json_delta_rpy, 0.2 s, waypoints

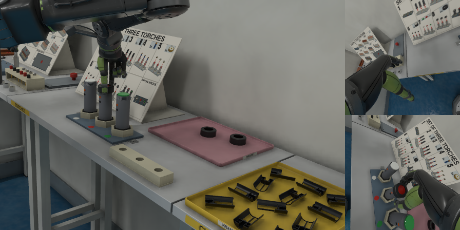R 415 -195 126, -1 -1 -100, 88 48 -1, 55, tips 15 12 125, 24 82 126, 6 82 125, -10 40 65, -22 39 59. L 390 216 181, 0 -1 -100, -100 0 0, 96, tips 15 12 123, 21 -106 124, 4 -106 125, -13 -107 122, -28 -104 102. Base. Camera -523 -881 422, 85 42 -31, 46 -88 7

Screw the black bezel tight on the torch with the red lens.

{"right": {"position": {"x": 1.4, "y": 0.3, "z": 0.0}, "rotation": {"roll": 0.6, "pitch": -0.3, "yaw": 15.6}, "thumb": {"thumb_x": 0.1, "thumb_y": -0.4, "thumb_z": 0.0}, "index": {"index_x": 0.0, "index_y": -0.2, "index_z": 0.0}, "middle": {"middle_x": 0.0, "middle_y": -0.1, "middle_z": 0.0}, "ring": {"ring_x": 0.0, "ring_y": 0.1, "ring_z": -0.1}, "little": {"little_x": 0.1, "little_y": 0.3, "little_z": 0.1}}, "left": {"position": {"x": 0.1, "y": 0.2, "z": -0.2}, "rotation": {"roll": -0.1, "pitch": 0.0, "yaw": 0.0}}}
